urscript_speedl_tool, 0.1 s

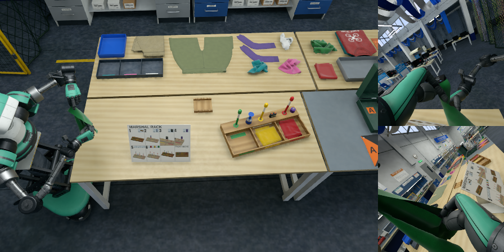R -628 1377 890, -15 14 98, 99 0 15, 0, tips 8 56 116, 20 33 115, 6 46 66, -10 42 58, -21 41 52. L -661 1209 885, -3 88 -47, -40 42 81, 0, tips 8 -63 116, 22 -24 111, 6 -52 69, -10 -43 56, -22 -42 51. Base. Camera 1725, 0 84 53, 100 0 0

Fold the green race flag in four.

speedl(in_tool([-0.013, -0.027, -0.020, 0.00, 0.00, 0.00]), a=5) # right
rq_move(246) # right
set_thumb([-0.003, -0.003, 0.014]) # right
set_index([-0.002, -0.004, 0.013]) # right
set_middle([0.000, 0.005, -0.022]) # right
set_ring([0.010, -0.011, 0.009]) # right
set_little([0.002, -0.018, 0.030]) # right
speedl(in_tool([0.000, 0.000, 0.000, 0.00, 0.00, 0.00]), a=5) # left
rq_move(255) # left
set_thumb([0.000, 0.000, 0.000]) # left
set_index([0.000, 0.000, 0.000]) # left
set_middle([0.000, 0.000, 0.000]) # left
set_ring([0.000, 0.000, 0.000]) # left
set_little([0.000, 0.000, 0.000]) # left
set_base([0.000, 0.000, 0.00])
